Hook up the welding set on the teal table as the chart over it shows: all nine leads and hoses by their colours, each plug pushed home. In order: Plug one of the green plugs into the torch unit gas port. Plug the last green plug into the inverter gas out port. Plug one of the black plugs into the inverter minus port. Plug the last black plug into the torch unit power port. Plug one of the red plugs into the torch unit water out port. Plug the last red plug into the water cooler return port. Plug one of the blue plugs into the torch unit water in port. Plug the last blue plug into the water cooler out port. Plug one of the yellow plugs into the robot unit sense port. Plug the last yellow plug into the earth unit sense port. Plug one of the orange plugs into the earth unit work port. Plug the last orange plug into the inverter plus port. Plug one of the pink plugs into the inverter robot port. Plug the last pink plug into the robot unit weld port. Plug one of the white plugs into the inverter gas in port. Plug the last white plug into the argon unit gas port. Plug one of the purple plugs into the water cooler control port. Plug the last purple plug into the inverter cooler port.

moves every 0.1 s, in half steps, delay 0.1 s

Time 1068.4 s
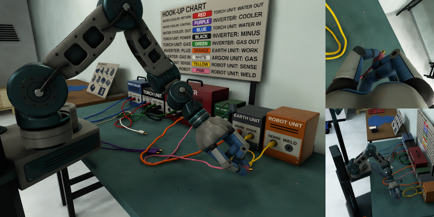C516 R556577375564568463451499413011t500485658i487500629m500515656r523500597e475476395

R571478469503450502500e506484414
R570482476503452502500e515492423
R567486484503454502500e521502432
R564488489503458502500e524508441
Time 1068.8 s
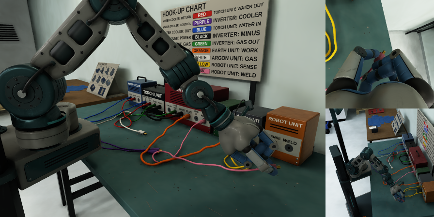C516 R570573370570570487483499401011t500486657i488500629m500516656r523500597e476474378

R562488499500464503500
R559488510500470503500
R554488531502476501500
R552488548502480501500
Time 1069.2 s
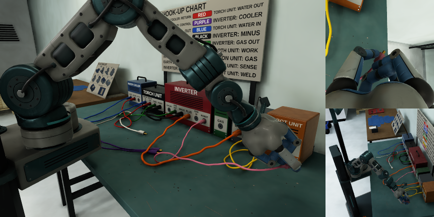C516 R584570372570571506508500400011t500486657i488500629m500516656r523500597e483477369

R539494566500474503500
R525506573500466503500
R514510571499462502500
R512516570499462502500
